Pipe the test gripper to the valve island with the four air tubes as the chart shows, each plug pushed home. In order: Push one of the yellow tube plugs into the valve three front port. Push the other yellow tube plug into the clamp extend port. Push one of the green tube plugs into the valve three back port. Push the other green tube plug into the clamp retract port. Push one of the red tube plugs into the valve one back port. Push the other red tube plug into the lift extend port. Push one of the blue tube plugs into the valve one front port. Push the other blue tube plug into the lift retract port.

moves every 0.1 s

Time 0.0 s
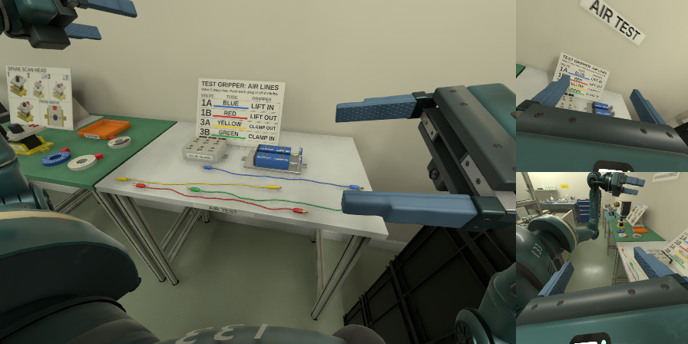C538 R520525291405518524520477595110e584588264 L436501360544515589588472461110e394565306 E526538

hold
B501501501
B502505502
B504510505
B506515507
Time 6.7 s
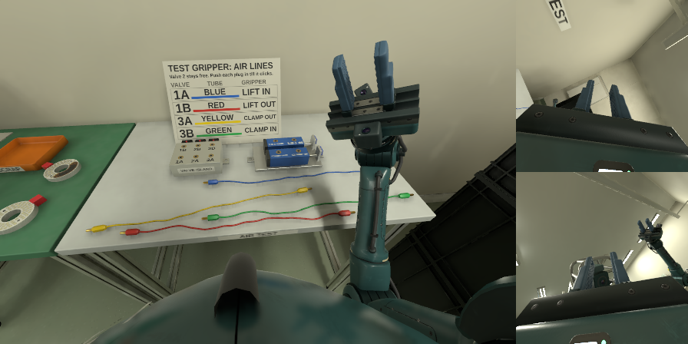C545 R527515309445419479420543542030e554612268 L440472311576466556507419441029e366547243 E496545

R496493521481498498500 L517515527491502484500
R495494522480499498500 L516522530490502485500
R494496524480500498500 L514529533490501487500
R492498524480501497500 L511534535489500490500
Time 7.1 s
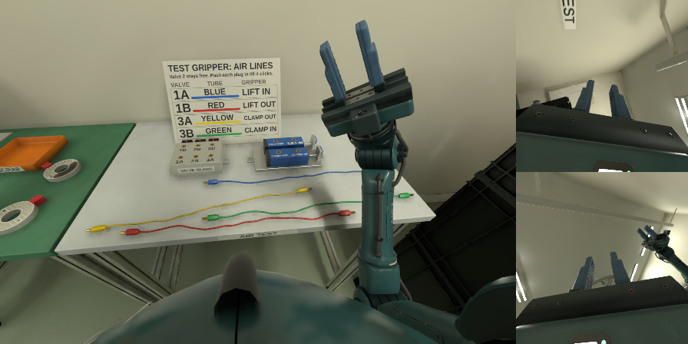C545 R524512319443418502421556526030e559612267 L447482325569459559488412454029e367547245 E496545

R491500524480502496500 L508540535489499494500
R491502524481502496500 L505544533489498497500
R488506525481503496500 L502548533489497499500
R484510524481504495500 L500548531489497500500
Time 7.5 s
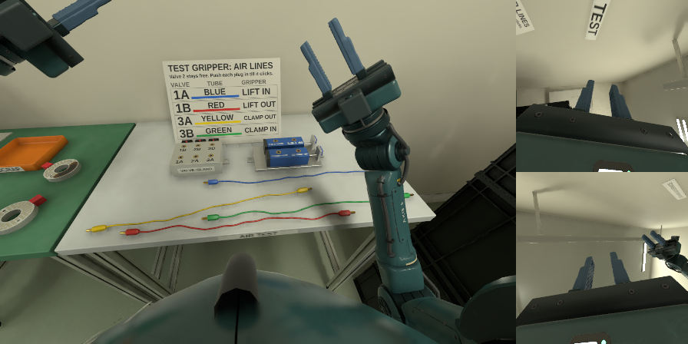C545 R519514330438426527426566511030e572610269 L449502339566467567485406468029e367546248 E496545

R478517523483504492500 L498550528489497502500
R473525522484503489500 L497552526489496503500
R470535520486502487500 L496553523490495503500
R471542518488501485500 L494550519491495503500
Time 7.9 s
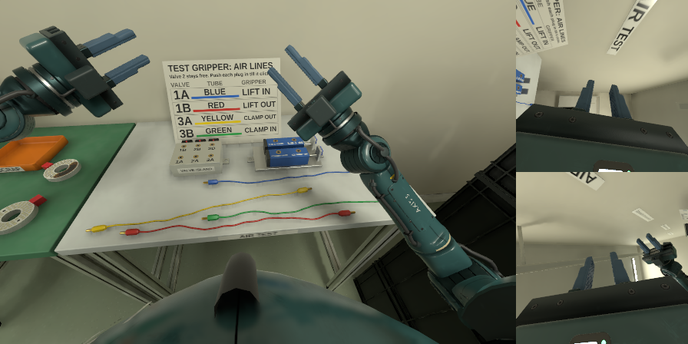C545 R507526339429445544438578497030e594598275 L448524350563480575490402482029e367545249 E496545

R476546517488501484500 L493547516491494502500
R483547517488502484500 L492544513491493502500
R491546518488503484500 L491540511492492501500
R496542518488504484500 L490536509492490500500
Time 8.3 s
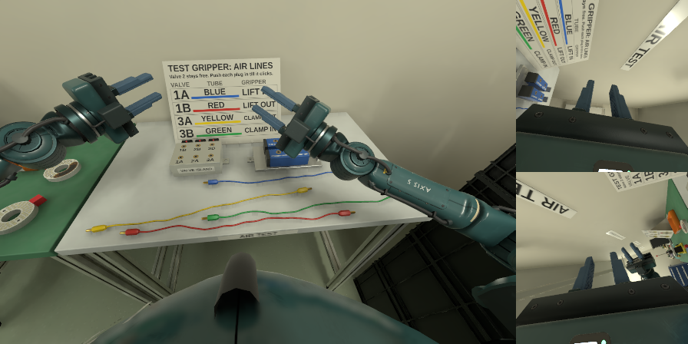C545 R500546346421471554457589484030e609576284 L445543355555491583493400493029e368543250 E496545

R501538518487507485500 L489532507492489501500
R504533516487508486500 L488528505491488501500
R504529511488508486500 L488526503490487501500
R504526509488509486500e501477509 L488526503490486502500e502489506
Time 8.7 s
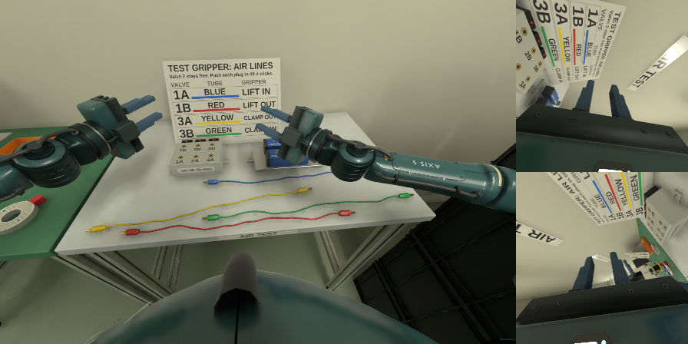C545 R502559352425498566473592472030e614558290 L439555357538504593495400506029e368540251 E496545

R505524506488509485500e497462513 L487527501489487504500
R504524502489508485500e493455516 L487527498487487505500
R505521500490508485500e492464513 L486527494486488506500
R505522498489507484500 L488527492485489506500
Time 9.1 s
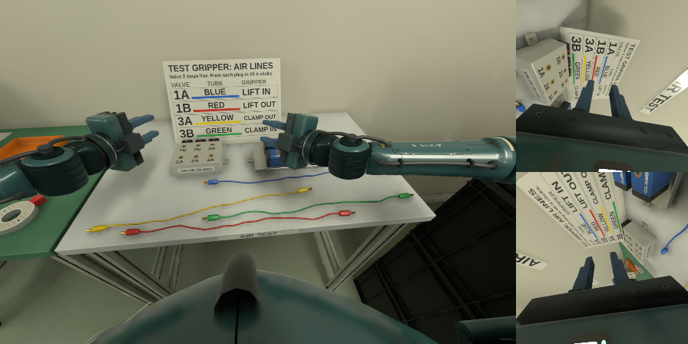C545 R504570353436525573489591459030e611543295 L433567355519524595500403524029e369536254 E496545

R507521496489506483500 L488527491485490506500
R508521494490505483500 L488526490485490507500
R509520493490505483500 L488525488485491507500
R510519493490505483500 L490524486484492507500
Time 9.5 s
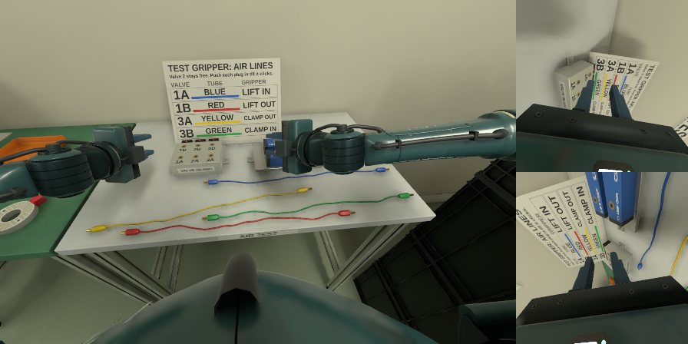C545 R508578351452551572508584446030e607533299 L428578350502546589505411546029e369534256 E496545

R510518492491505483500 L489522484483492507500
R511517493491505483500 L488520484484493507500
R512515493490505483500 L489520483484493507500
R513514493490505484500e483480507 L488518482484493507500
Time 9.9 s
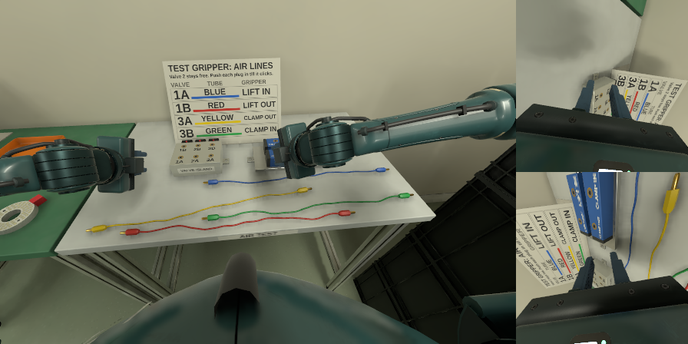C545 R513585348472570566524571434030e600525303 L423587343487565574507426567029e371531259 E496545

R513513492490506484500 L488516481483493508500e505489510
R513512493490506483500 L488514482483493507500e506489511
R513511494490506483500 L488513482484492507500e507491512
R512510494490507484500 L487512482484492507500
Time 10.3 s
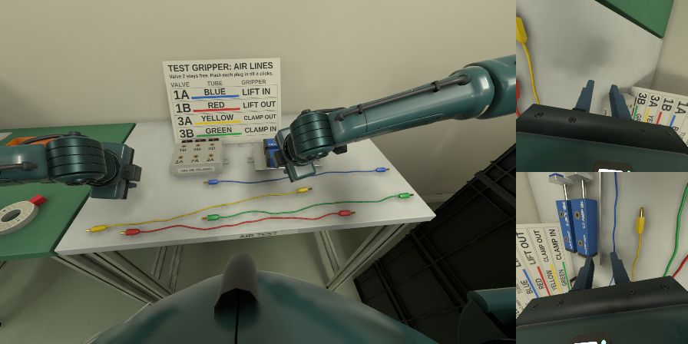C545 R519590345497583556534553422030e592518306 L418592335472579554506445583029e373527263 E496545

R510509495490508485500 L487509482484491507500
R509508496490508485500 L486507483484490506500
R509508496490508485500 L486507483485490506500
R509508496490509486500 L486507483486490507500
